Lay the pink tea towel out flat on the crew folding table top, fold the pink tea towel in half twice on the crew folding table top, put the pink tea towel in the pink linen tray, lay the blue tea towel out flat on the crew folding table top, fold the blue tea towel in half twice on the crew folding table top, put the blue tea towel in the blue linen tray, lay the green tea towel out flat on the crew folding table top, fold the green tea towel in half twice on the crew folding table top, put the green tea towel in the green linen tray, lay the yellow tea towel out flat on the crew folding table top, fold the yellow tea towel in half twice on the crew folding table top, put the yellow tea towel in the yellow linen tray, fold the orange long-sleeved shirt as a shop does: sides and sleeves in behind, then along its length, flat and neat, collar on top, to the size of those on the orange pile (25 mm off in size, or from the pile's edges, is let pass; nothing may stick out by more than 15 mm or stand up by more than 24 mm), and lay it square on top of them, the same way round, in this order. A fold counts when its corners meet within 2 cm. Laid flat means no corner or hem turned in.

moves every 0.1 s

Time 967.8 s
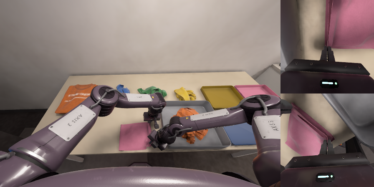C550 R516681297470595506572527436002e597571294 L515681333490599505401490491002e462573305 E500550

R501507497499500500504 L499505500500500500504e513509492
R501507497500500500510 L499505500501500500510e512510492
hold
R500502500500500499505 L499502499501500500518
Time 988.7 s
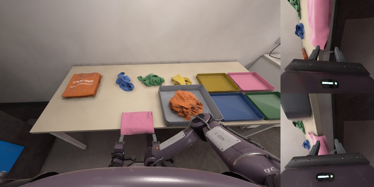C550 R522681305500553585500585447050e564600293 L468681304500553585500585447050e400614237 E500550

R499501507 L499501503
R499501511 L498501506
R499500515e489480517 L498501512
R500500516e487476519 L499501516
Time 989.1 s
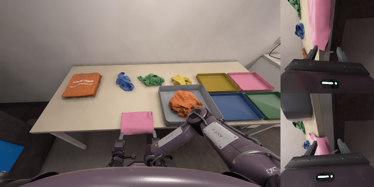C550 R522681310500553585500585447070e560595298 L468681307500553585500585447069e400614237 E500550

R500500516e487477517 L499501516
R499500515e487479514 L499501515
R499500515e486480512 L499501515
R499500514e487482511 L499501514
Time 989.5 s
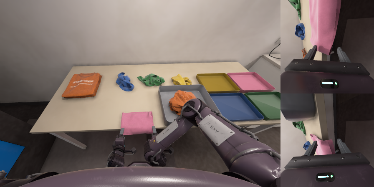C550 R522681317500553585500585447070e553588303 L468681314499553585500585447069e401614240 E500550

R498500510e493485509 L499501510
R498500505e499488506 L499501506
Re501492504
hold
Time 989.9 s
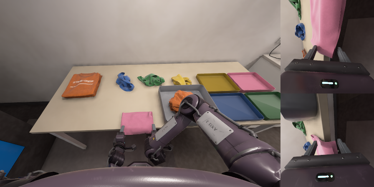C550 R522681320500553585500585447070e551584305 L468681317500553585500585447069e401614241 E500550

hold
hold
R499500499500500500494 L499500500500500500494
R499499499500500500482 L499499500500500500482
R499498499 L499499500
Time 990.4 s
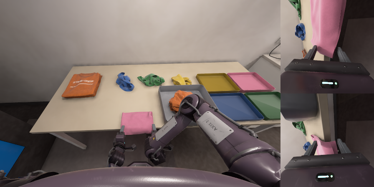C550 R522681320500553585500585447070e551584305 L468680317500553585500585447069e401614241 E500550

R498498499500500500470 L499499500501500500471
R498498499 L499498499
R499498499500500500486 L499498499500500499490
R499498499 L498499500500500499490
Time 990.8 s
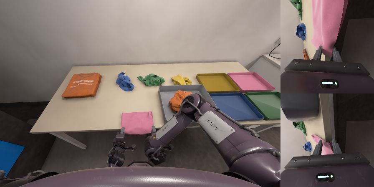C550 R522680321500553585500585447029e552584305 L468679317500553585501585447030e400613241 E500550

R499498499500500499489 L498499500500500500490
L499498499500500500490
R499499499500500500491 L499498499500500500490
R498498499 L499499499500500500490
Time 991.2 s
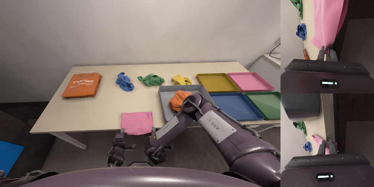C550 R522679321500553585500585447009e553583305 L468678318500553585501585447013e400613241 E500550

R499499497 L499500500500500500493
R499499498 L498500500500499500493
R499499499500500500495 L498500499
L499500499500500500500
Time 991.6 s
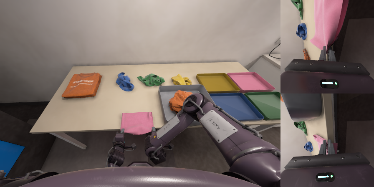C550 R522677321500553585500585447005e554583305 L468677318499553585501585447006e400613241 E500550

hold
hold
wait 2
R499503497499500499515
R498504496499500499540
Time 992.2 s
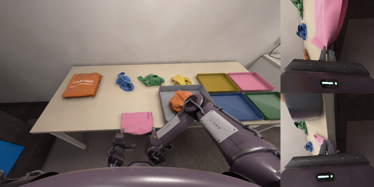C550 R522677321500553585500585447005e555583305 L468677318499553585501585447006e400613241 E500550

R498505495499500500540
R498507495499500500540
R496508499500499500540
R495507502500499500540
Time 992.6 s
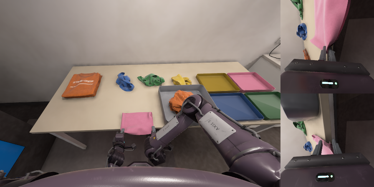C550 R521680320500553585500585447040e552584305 L468677318499553585501585447006e400613241 E500550

R495506502500500500540
R496505501
hold
hold
